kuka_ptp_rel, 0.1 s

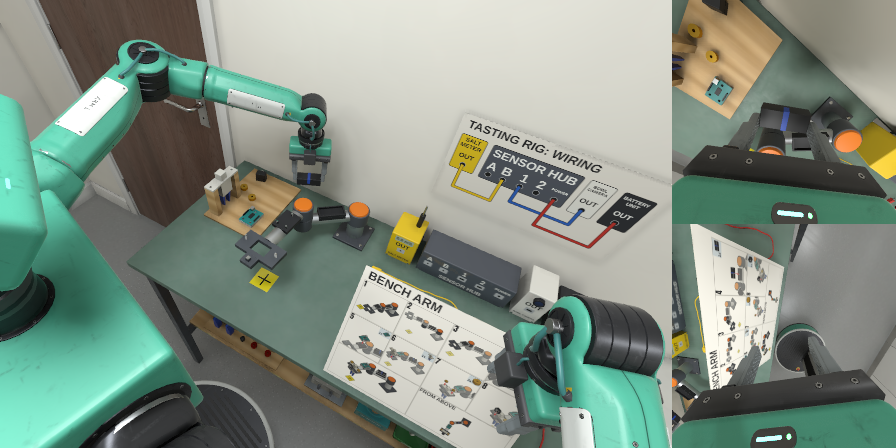R joints 144 80 -122 114 -73 106 -93, 441 -460 367, -1 0 -100, -81 -59 1, 70. L joints 103 30 -113 79 -76 76 -92, 694 193 188, 0 0 -100, 69 -72 0, 69. Torso joints 698. Base. Camera 140 -346 880, 52 39 -76, 69 -72 10

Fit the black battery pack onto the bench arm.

L: PTP_REL {A1 0.23, A2 -2.24, A3 0.72, A4 -0.47, A5 0.37, A6 0.19, A7 4.31}
L: GRIP(59.4)
